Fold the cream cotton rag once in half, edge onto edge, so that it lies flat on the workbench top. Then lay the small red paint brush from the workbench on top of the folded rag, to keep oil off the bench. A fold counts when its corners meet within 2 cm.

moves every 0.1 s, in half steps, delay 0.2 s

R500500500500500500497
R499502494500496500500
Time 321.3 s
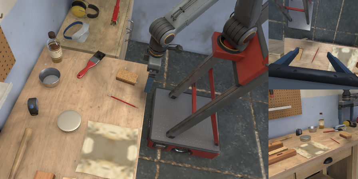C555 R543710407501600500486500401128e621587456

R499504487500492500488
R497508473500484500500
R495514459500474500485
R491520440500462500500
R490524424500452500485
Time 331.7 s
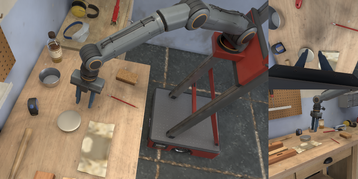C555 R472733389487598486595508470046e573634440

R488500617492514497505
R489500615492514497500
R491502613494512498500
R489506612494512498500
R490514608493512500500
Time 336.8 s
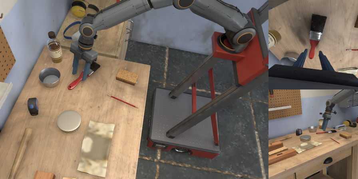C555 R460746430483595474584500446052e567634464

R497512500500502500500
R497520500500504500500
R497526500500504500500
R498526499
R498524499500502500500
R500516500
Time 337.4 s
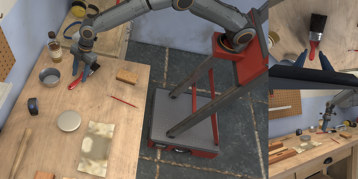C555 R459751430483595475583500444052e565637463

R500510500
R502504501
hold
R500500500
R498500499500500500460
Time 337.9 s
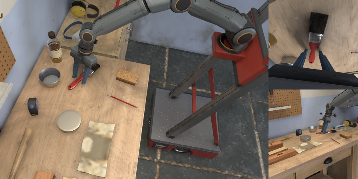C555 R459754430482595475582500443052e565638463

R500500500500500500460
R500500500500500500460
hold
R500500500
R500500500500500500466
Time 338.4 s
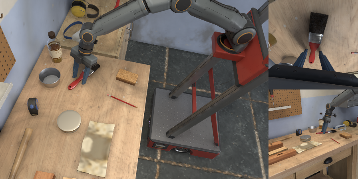C555 R459754430482595475582500443025e564638463

hold
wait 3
R502490501
R501480498
R502460494
R504448483500498500500
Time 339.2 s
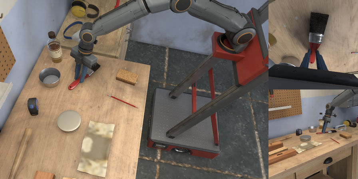C555 R459752430482595475582500443024e565637463

R511434464500494500500
R518436444500492500500
R523446423500490500500
R529464408498488499500
R531480394500484497500
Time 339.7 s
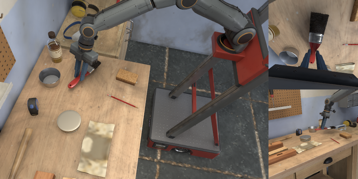C555 R462738421483595474585501447024e570629458

R532490393500484500500
R533498388500482500500
R533498388500482500500
R533500388498482499500
R534500389498482499500
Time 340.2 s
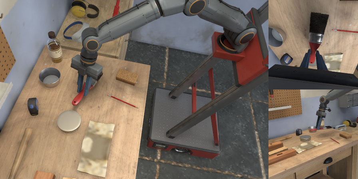C555 R471734389488595472592500461024e573632445

R532498390499482502500
R533500388500482500500
R533502391500484500500
R531506394498484499500
R529514400497486500500
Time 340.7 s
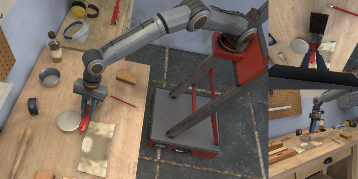C555 R480735360493595471597500477024e574641431

R526526411497488500500
R524536421499490502500
R519544435500494500500
R514544453500496500500
R509540470
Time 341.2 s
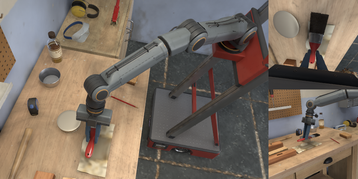C555 R487742337496595470599500487024e575659419

R503534485
R501528496
R500520500
R500512500
hold
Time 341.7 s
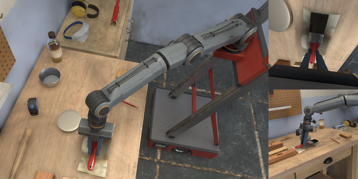C555 R488751333496595470599500488024e575667416

hold
hold
R500500500500500500522
hold
hold
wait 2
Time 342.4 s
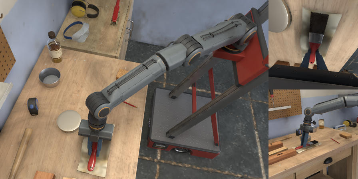C555 R488752333496595470599500488024e575668416

hold
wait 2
R500496500
R500488500
R502474501500500500507
R504458505
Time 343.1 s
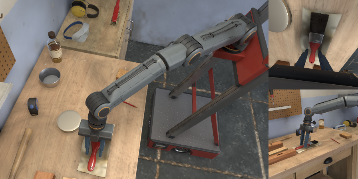C555 R488751333496595470599500488046e575667416

R510442510506500499526
R518428516513500499500
R527420521519500501540
R534412529523500502539
R536420533524500500538
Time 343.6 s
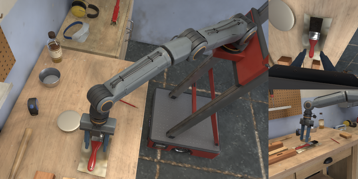C555 R491735336496597477599501488083e578656416

R534430529524500500500
R525446523520500499507
R518464516513500499500
R510480510507500500500
hold
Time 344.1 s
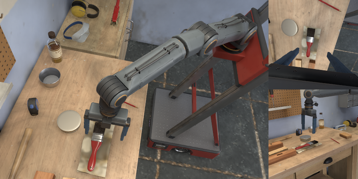C555 R499718342495600494599504488128e583648414

R502500501
hold
hold
hold
hold
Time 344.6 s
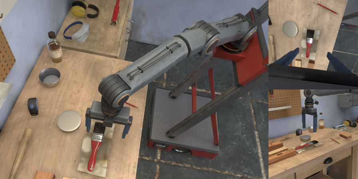C555 R499717342495600496599504489128e583647414

hold
hold
hold
hold
hold
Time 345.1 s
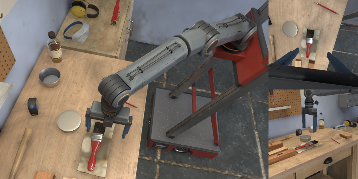C555 R499717342495600496599504489128e583647414

done
